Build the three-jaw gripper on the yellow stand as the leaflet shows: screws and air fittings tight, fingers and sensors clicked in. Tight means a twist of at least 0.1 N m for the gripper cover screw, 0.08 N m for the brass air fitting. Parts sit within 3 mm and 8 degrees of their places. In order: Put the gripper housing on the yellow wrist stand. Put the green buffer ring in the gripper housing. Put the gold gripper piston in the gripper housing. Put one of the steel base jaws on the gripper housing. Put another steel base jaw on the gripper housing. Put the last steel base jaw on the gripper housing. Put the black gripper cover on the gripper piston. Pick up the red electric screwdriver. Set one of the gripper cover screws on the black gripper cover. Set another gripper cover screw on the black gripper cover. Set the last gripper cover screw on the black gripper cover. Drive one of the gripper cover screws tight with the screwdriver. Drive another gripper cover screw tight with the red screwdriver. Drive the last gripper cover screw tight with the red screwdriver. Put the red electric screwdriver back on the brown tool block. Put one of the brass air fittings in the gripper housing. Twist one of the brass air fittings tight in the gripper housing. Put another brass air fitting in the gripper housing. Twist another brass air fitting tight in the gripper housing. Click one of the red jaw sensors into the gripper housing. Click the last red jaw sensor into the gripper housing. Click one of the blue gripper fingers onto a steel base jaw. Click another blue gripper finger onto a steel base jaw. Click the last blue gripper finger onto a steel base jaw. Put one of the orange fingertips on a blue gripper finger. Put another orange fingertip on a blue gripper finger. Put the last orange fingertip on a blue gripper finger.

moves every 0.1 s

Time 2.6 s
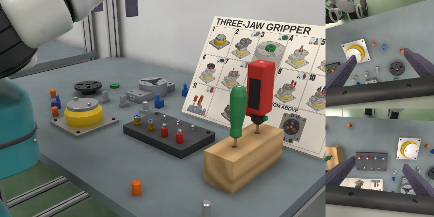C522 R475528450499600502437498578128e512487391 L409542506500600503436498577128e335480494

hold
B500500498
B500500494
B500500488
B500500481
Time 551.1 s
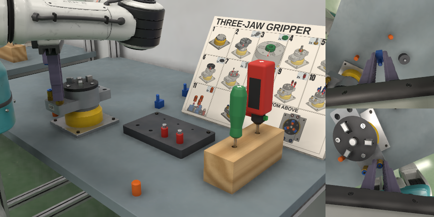C522 R434581467499600498518498402016e491528419 L411571529503600503509496600017e343517558

R500500500500500500504
hold
hold
hold
hold
R500500500500500500504
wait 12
R500500500500502500500
R500500500500508500500
R500500500500514500500
R500500500500516500500
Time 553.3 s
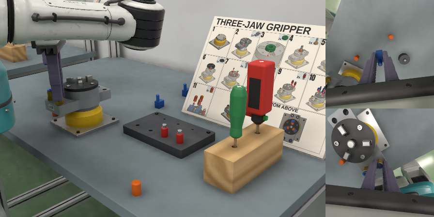C522 R434581467499600498507498400016e491528419 L411571529503600503509496600017e343517558

R500500500500516500500
R501500500500515500500
R501500500500513500500
R500500500499510500500
R500500500499507500500
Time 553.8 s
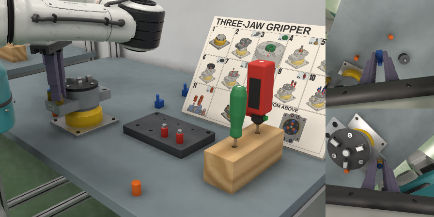C522 R434581467498600498481497402016e491529419 L411571529503600503509496600017e343517558

R500500500500505500500
R500500500500505500500
R500500500500505500500
R500500500500505500500
R500500500500506500500
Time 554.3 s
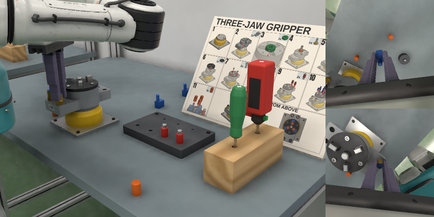C522 R434581467498600498472497404016e491529419 L411571529503600503509496600017e343517558

R500500500500506500500
R500500500500507500500
R500500500500510500500
R500500500499514500500
R500500500499514500500
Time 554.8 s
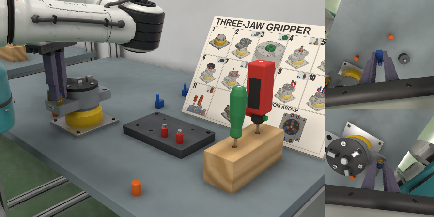C522 R434581467497600498456497410016e491529419 L411571529503600503509496600017e343517558

R500500500500510500500
R500500500500507500500
R500500500500505500500
R500500500500505500500
R500500500500505500500
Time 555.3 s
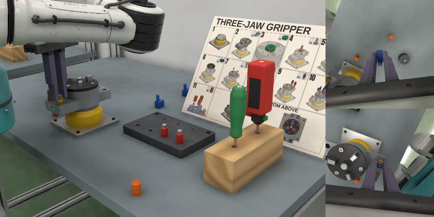C522 R434581467497600498444497417016e491530419 L411571529503600503509496600017e343517558

R500500499499505500500
R500500499499505500500
R500500500500505500500
R500500500500507500500
R500500500500511500500
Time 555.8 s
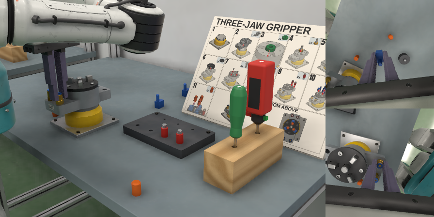C522 R434581467497600498436497424016e491530419 L411571529503600503509496600017e343517558

R500500500499514500500
R500500500499513500500
R500500500500508500500
hold
R500500500500500500500
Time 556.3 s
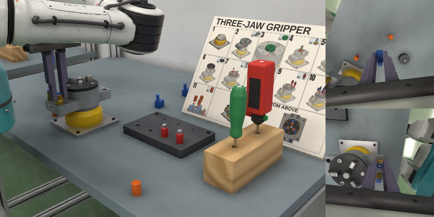C522 R434581467497600499423497436016e490530419 L411571529503600503509496600017e343517558

hold
R500500500500505500500
R500500500500519500500
R500500499499531500500
R500500499499536500500
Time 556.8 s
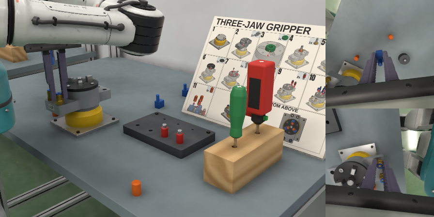C522 R434581467497600499407497463017e490531419 L411571529503600503509496600017e343517558

R500500500499536500500
R500500500499536500500
R500500500499536500500
R500500500500536500500
R500500500500536500500
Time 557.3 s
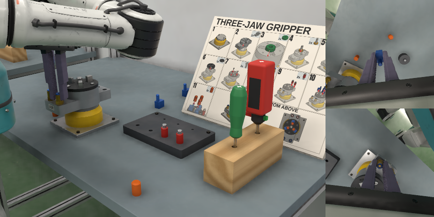C522 R434581467497600501405497530017e490532420 L411571529503600503509496600017e343517558

R500500500499536500500
R500500500499536500500
R500500500500536500500
R500500500500536500500
R500500500500536500500
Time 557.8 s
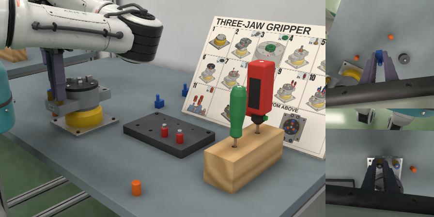C522 R434581467498600501445497583017e489534420 L411571529503600503509496600017e343517558

R500501500499536500500
R500501499499536500500
R500500499500536500500
R500500500500536500500
R500500500499531500500
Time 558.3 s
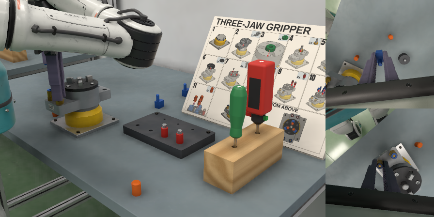C522 R434582467499600502508498600017e489537419 L411571529503600503509497600017e343517558

R500500499499517500500
hold
hold
R500500500500500500515
R500500500500500500510
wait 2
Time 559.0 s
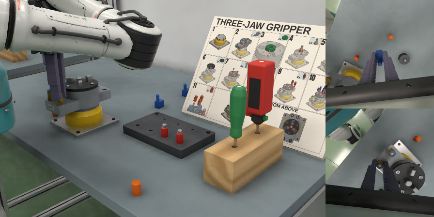C522 R434582467499600502517499598028e488538419 L411571529503600503509496600017e343517558

hold
hold
hold
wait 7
R500500500500495500500
R500500500500483500500
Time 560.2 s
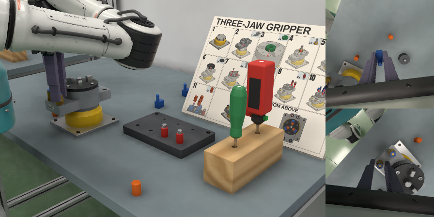C522 R434581467499600502511499599026e488537420 L411571529503600503509496600017e343517558

R500500500500474500500
R500500500501470500500
R500500500501469500500
R500500500500469500500
R500500500500470500500
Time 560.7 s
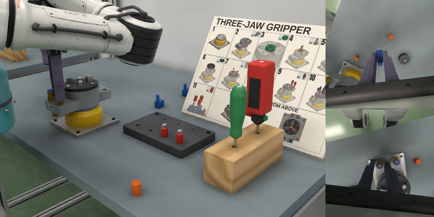C522 R434582467498600501455498589026e489536420 L411571529503600503509496600017e343517558

R500500500500470500500
R500500499500469500500
R500500500501469501500
R500500500501470501500
R501500500500470500500
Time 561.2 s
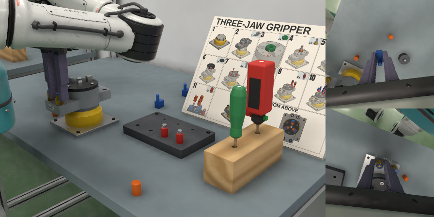C522 R434582467496600501414496551026e490534419 L411571529503600503509496600017e343517558

R500500500500469499500
R500500500501469500500
R500500500501470500500
R500500500500470500500
R499500500500469500500
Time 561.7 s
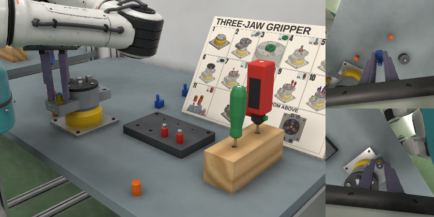C522 R434582467497600499400497495026e490532420 L411571529503600503509496600017e343517558

R500500500500469500500
R500500500501470500500
R500500500501470500500
R500500500500469500500
R500500500500469500500
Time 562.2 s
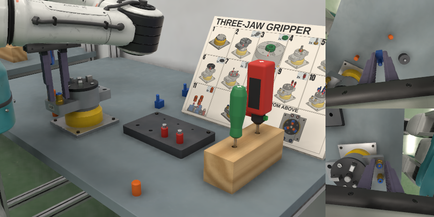C522 R434582467497600498420497440026e490531420 L411571529503600503509496600017e343517558

R500500500501470501500
R501500500501470501500
R501500500500469500500
R500500501500469500500
R499500501501470500500
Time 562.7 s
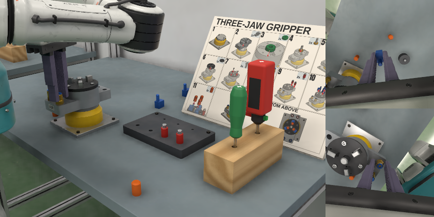C522 R434582467497600497466497406026e491530419 L411571529503600503509496600017e343517558

R500500500501475500500
R501499500500486500500
R500499500500496500500
R500500500
hold
hold
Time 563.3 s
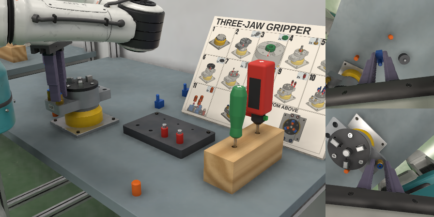C522 R434582467498600498483497402026e491529419 L411571529503600503509496600017e343517558

hold
hold
R500500500500500500493
hold
hold
R500500500500500500504
R500500500500500500493
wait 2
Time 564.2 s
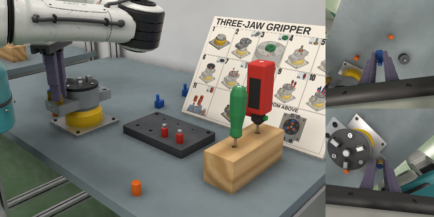C522 R434582467498600498483497401020e491529419 L411571529503600503509496600017e343517558

hold
hold
R500500500
R500500500500500500494
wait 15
R500500500500506500500
R500500500500521500500
R500500500499534500500
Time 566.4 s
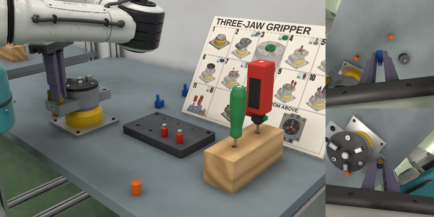C522 R434582467498600498470497405017e491530419 L411571529503600503509496600017e343517558

R500500500499534500500
R500500500500524500500
R500500500500516500500
R500500500499514500500
R500500500499513500500
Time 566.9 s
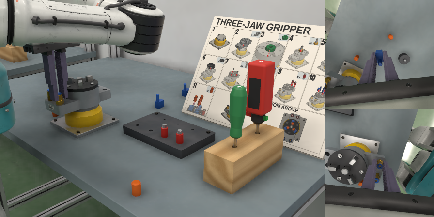C522 R434582467497600498432496427016e490530419 L411571529503600503509496600017e343517558

R500500500500513500500
R500500500500513500500
R500500500500513500500
R500500500499513500500
R500500500499512500500
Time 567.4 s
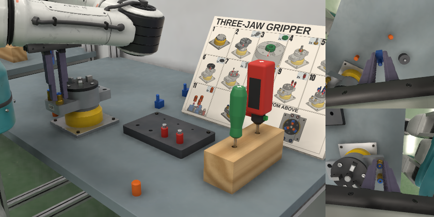C522 R434581467497600498416496446016e490531419 L411571529503600503509496600017e343517558

R500500500500512500500
R500500500500513500500
R500500500500513500500
R500500500499513500500
R500500500499513500500
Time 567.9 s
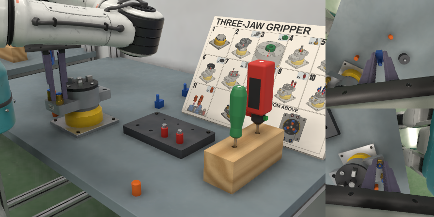C522 R434581467496600499406496467016e490531420 L411571529503600503509496600017e343517558

R500500500500513500500
R500500499500513500500
R500500499500513500500
R500500500499516500500
R500500500499526500500
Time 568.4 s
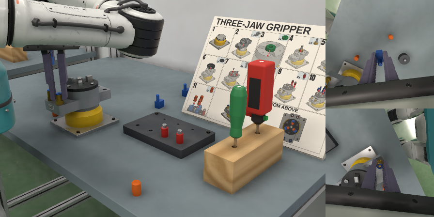C522 R434581467497600499400497493016e490532420 L411571529503600503509496600017e343517558

R500500500500535500500
R500500500500533500500
R500500500500518500500
hold
hold
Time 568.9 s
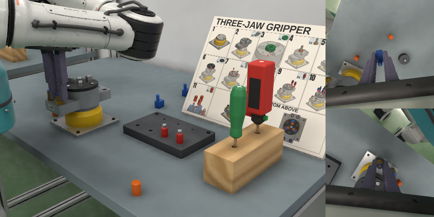C522 R434581467497600501406497534016e490533419 L411571529503600503509496600017e343517558

R500500500500500500514
R500500500500500500510
hold
hold
hold
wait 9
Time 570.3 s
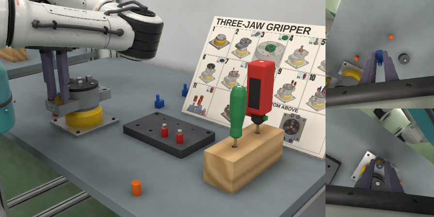C522 R434581467497600501406497534026e490533419 L411571529503600503509496600017e343517558

R500501500500497500500
R500502500500494500500e501495500
R500504501500491500500e503488499
R500504501500488500500e504483499
R500504500500488500500e504483499
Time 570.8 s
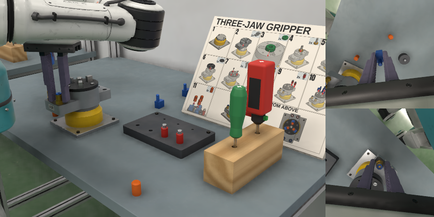C522 R434583467497600500402497519026e491529419 L411571529503600503509497600017e343516558

R500504500501488499500e502490500
R500503500501490499500e501497500
R500502500500492500500
hold
hold
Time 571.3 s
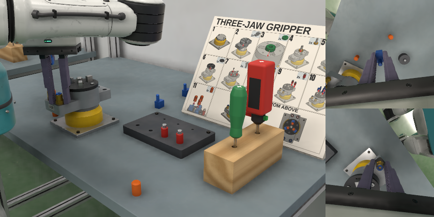C522 R434584467498600500400498505026e491526419 L411571529503600503509496600017e343517558

hold
R500500500500500500474
hold
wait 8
R500500500500502500500
R500500500500504500500
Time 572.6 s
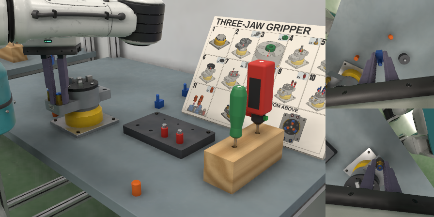C522 R434584467498600500400498506020e491526419 L411571529503600503509496600017e343517558

R500500500500505500500
R500500500500504500500
R500500500500503500500
R500500500500503500500
hold
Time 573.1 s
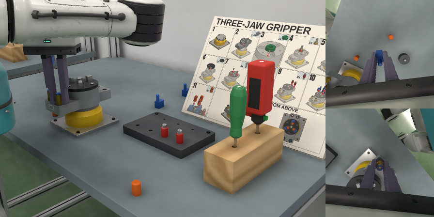C522 R434584467498600500401498512019e491527419 L411571529503600503509496600017e343517558

R500500500500502500500
R500500500500502500500
R500500500500502500500
R500500500500503500500
R500500500500504500500
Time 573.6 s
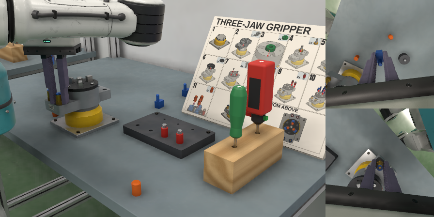C522 R434584467498600500401498516019e491527419 L411571529503600503509496600017e343517558

R500500500500505500500
R500500500500505500500
R500500499500505500500
R500500499500505500500
R500500499500504500500
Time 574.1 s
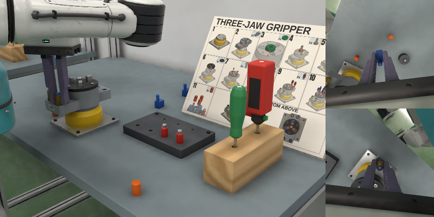C522 R434584467498600501403498525019e491527419 L411571529503600503509497600017e343517558

R500500499500504500500
R500500499500505500500
R500500500500505500500
R500500500500504500500
R500500500500504500500
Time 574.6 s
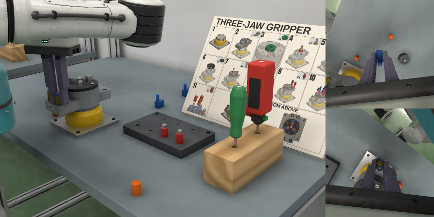C522 R434584467498600501406498533019e491527419 L411571529503600503509496600017e343517558

R500500500500505500500
R500500500500505500500
R500499500500504500500
R500499500500504500500
R500499500500505500500
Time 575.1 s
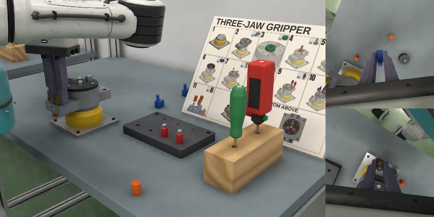C522 R434584467498600501409498541018e491527419 L411571529503600503509497600017e343517558

R500500500500504500500
R500500500500504500500
R500500500500504500500
R500500500500504500500
R500499500500505500500
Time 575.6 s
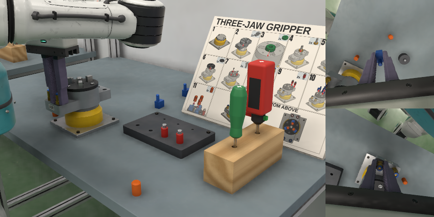C522 R434584467498600501413498549017e491527419 L411571529503600503509496600017e343517558

R500499500500505500500
R500500500500504500500
R500500501500504500500
R500499501500505500500
R500499501500505500500
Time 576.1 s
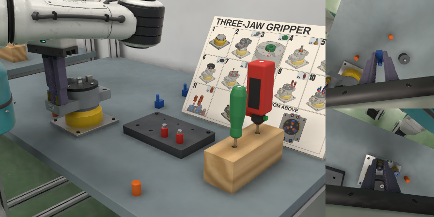C522 R434584467498600501417498556017e491528419 L411571529503600503509496600017e343517558

R500499501500505500500
R500500500500499500500
hold
hold
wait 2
R500500500500501500500
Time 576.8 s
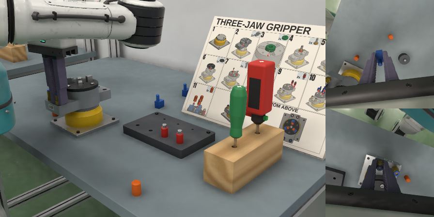C522 R434584467498600501418498557017e491528419 L411571529503600503509496600017e343517558

R500500500500502500500
R500500499500503500500
R500500499500503500500
R500500499500503500500
R500500500500503500500
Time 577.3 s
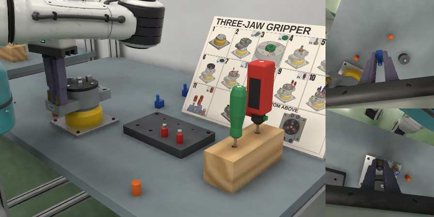C522 R434584467498600502420498559017e491528419 L411571529503600503509497600017e343517558

R500500500500503500500
R501500500500503500500
R501500500500503500500
hold
hold
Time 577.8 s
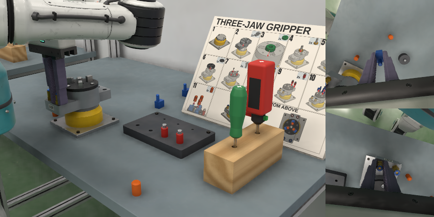C522 R434584467498600502421497562017e491528419 L411571529503600503509496600017e343517558

hold
hold
R501500500500501500514
R501500500500501500509
hold
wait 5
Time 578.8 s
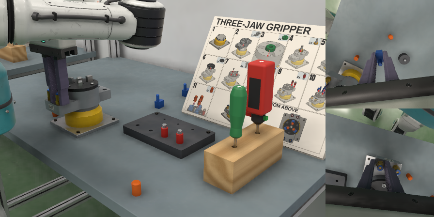C522 R434584467498600502422498562026e491528419 L411571529503600503509496600017e343517558

R500499500
R499497500
R499495500
R500493499e500489501
R500490499e501484501
